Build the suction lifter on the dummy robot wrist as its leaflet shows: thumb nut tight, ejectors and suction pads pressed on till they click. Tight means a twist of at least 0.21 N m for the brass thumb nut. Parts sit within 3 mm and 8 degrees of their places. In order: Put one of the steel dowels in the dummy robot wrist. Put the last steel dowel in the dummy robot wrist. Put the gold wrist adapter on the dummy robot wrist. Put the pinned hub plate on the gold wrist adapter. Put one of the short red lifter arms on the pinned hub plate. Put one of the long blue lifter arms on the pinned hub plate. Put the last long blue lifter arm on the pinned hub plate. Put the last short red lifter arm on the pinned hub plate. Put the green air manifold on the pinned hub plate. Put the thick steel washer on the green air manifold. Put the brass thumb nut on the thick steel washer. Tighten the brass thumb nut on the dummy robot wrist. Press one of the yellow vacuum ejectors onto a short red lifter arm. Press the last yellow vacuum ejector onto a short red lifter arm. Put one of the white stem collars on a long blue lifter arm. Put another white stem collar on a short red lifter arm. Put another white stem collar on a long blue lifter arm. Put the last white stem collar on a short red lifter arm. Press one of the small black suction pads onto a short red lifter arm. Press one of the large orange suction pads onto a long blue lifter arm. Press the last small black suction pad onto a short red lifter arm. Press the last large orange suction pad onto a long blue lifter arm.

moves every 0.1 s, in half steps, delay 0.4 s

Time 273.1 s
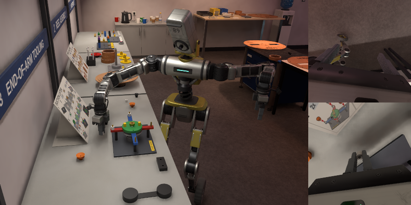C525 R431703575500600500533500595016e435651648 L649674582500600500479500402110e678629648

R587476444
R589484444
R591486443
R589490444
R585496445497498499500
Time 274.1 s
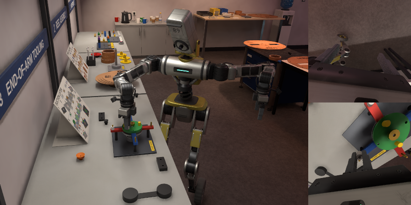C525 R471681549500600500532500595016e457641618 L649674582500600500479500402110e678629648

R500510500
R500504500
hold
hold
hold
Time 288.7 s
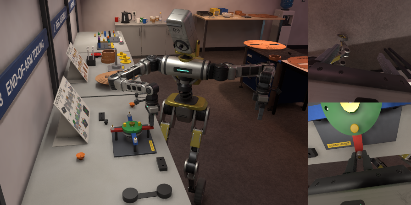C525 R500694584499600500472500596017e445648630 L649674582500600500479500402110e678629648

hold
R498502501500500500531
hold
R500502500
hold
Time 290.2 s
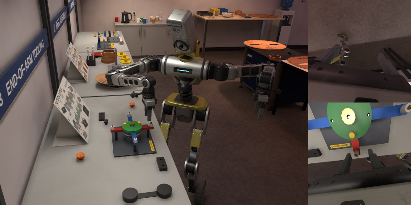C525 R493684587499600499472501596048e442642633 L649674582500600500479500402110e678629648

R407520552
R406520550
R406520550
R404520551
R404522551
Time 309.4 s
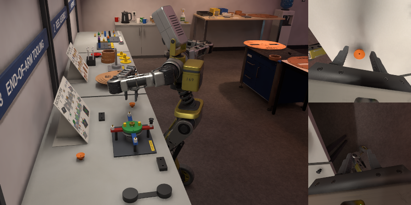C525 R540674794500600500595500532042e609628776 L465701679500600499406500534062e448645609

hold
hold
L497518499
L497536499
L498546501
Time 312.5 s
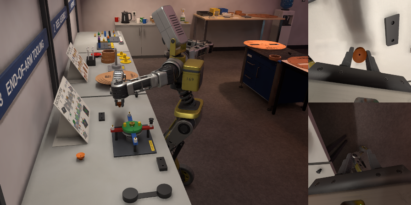C525 R540674794500600500595500532042e609628776 L446699649499600501406499533033e457640580

L488478392500498500500
L498478392
L512478392
L523478394
L536480397
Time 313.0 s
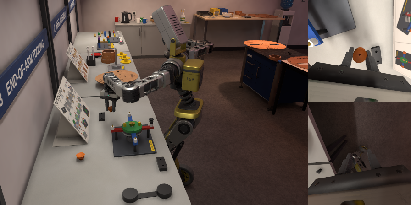C525 R540674794500600500595500532042e609628776 L436693621499600501406499533033e473636561

L546480401
L555480406e600494474
L564480411
L567482414
L572482416
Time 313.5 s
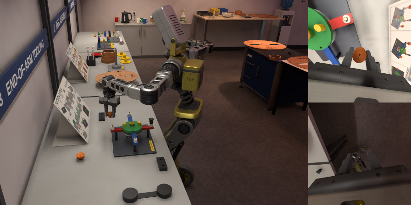C525 R540674794500600500595500532042e609628776 L443687589499600501405499533033e502630546

L573480418e600498509
L572482416e594500516
L571488417e588498521
L569492419e576498524
L560506432e560502522
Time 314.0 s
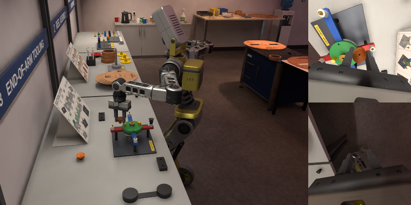C525 R540674794500600500595500532042e609628776 L460682567499600501405499533033e525629544

L547522447e540504517
L526528469e526506510
L510526487e511506504
L503518497
L500510500
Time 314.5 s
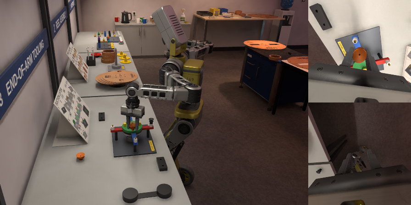C525 R540674794500600500595500532042e609628776 L477681547499600501405499533033e548629549

L500504500499500498490
L500502500500500500490
L500500500500500500490
L500500500500500500490
L498500501500500500490
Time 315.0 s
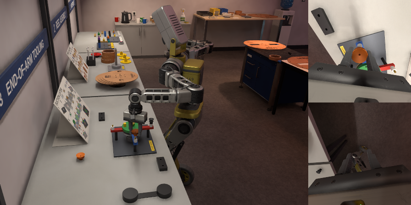C525 R540674794500600500595500532042e609628776 L480686544500600501405500533037e552630550

L500500500500500500490
L500500500
hold
hold
hold
L498502501
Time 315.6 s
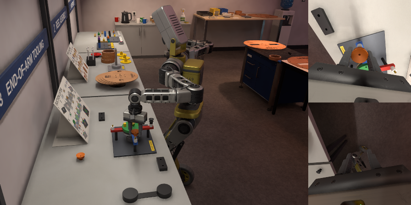C525 R540674794500600500595500532042e609628776 L480686544500600500405500533041e551630550

L498504501
L498508501
L500510500
L500510500
L500510500
L500510500
L500510500
L500510500
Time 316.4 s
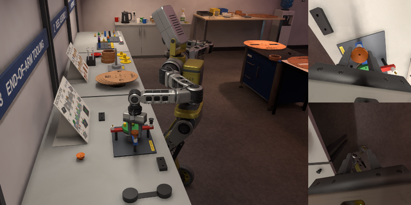C525 R540674794500600500595500532042e609628776 L479688544500600500406500533042e551630550

L500510500
L500512500
L500516500
L500520500
L500524500
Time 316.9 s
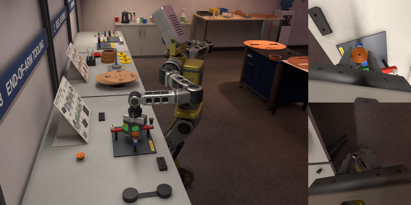C525 R540674794500600500595500532042e609628776 L479690544500600500405500533042e551631550

L500526500
L498502496
L499502498
hold
hold
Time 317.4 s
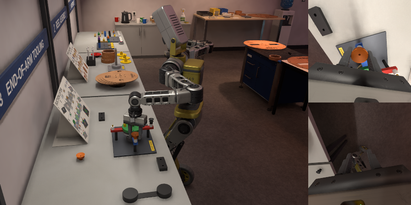C525 R540675794500600500595500532042e609627776 L479691544500600500405500533042e551630550

hold
hold
L500500500
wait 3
L500500500500500500514
hold
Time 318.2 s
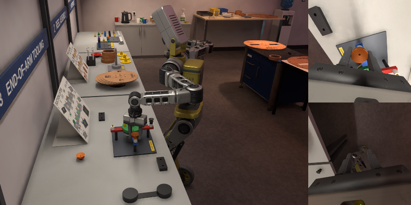C525 R540674794500600500595500532042e609628776 L479691544500600500405500533042e551630550

hold
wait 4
L500490500
L500474500
L492460517
L477454543500504500500
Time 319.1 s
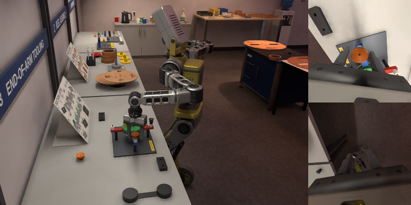C525 R540674794500600500595500532042e609628776 L479691544500600500405500533056e551630550

L462466569500510500500e460500485
L453488586500512500500e447504479
L447506593500512500500e433504477
L448512595500512500500
L448512595500514500500
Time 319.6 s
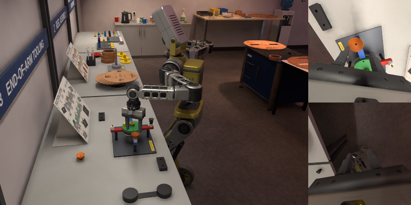C525 R540674794500600500595500532042e609628776 L476682550500600500406500535056e550628549

L448512595500514500500
L450512596502512499500
L453512597502512499500
L456512598501512502500
L461514600501512502500
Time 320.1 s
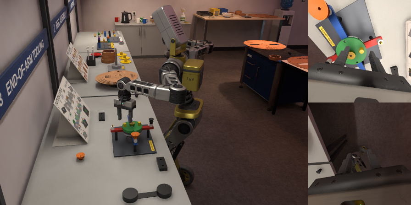C525 R540674794500600500595500532042e609628776 L462683576500600500411500546056e530629544

L466514602500512500500
L471512604500512500500
L479512605501514502500
L486514607501514502500e405514557
L493514608502512499500e409508566
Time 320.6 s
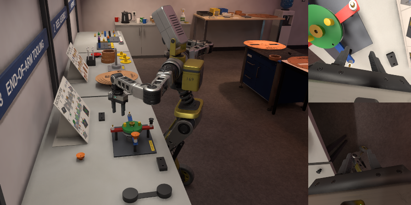C525 R540674794500600500595500532042e609628776 L451687603500600500417500556056e500631547

L495512607502510499500
L503512608501512502500
L510512607501512502500
L516514606500510500500
L518514606502510499500
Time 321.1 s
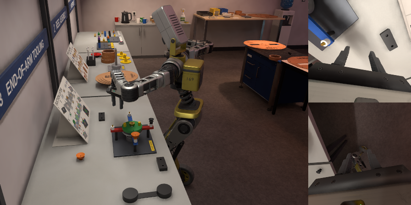C525 R540674794500600500595500532042e609627776 L447690633501600500424501565056e472635562

L524512605503510501500
L528512604501510502500
L530512603500510500500e471506604
L531512605500510500500
L531512605502510499500
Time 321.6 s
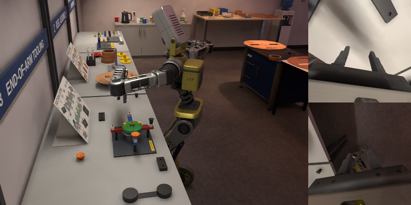C525 R540674794500600500595500532042e609628776 L451694662500600500431500572056e453639587

L530512603502510499500
L530512603503510501500
L531512605501510502500
L530512603500510500500
L529512601502510499500
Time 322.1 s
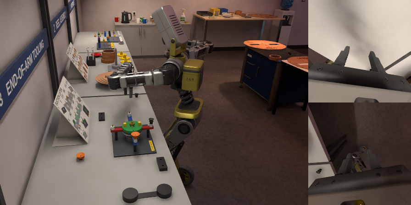C525 R540674794500600500595500532042e609628776 L459697690500600499438501579056e447642617

L527514591503508501500
L523516577501508502500
L516516556
L508514534502504499500
L502510514
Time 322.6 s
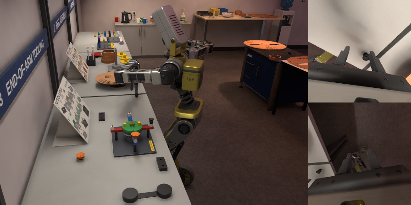C525 R540674794500600500595500532042e609628776 L468701718500600500446500584056e452644645

L500506504
hold
hold
L500502500501500502492
L498516501
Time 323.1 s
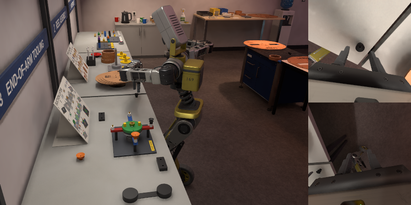C525 R540674794500600500595500532042e609628776 L471704729500600500449500586056e459645658

L498534501
L500544500
L500544500
L500534500
L500522500
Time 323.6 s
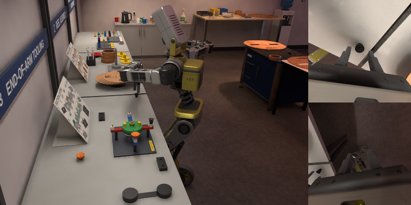C525 R540674794500600500595500532042e609628776 L471707729499600500449499586048e459646658

hold
hold
hold
L500500500500500500460
L500500500500500500460
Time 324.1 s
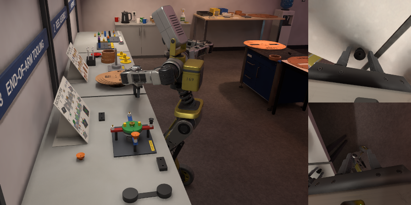C525 R540674794500600500595500532042e609628776 L471716729500600500449500586048e461651659

L500500500500500500460
L500500500500500500490
L498492496500500500490
L499476492500500500490
L494466472500498500490
L491462440500498500490
